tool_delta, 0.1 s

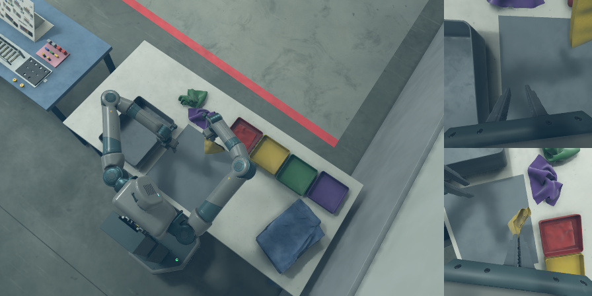R 39 1938 758, -3 100 -2, 82 4 57, 3. L -222 2062 732, 8 100 -4, 88 -9 -47, 40. Base. Camera 2976, 5 94 34, 100 -5 0

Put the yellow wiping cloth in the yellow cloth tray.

R502516497500501520502 L500500500 B500500500
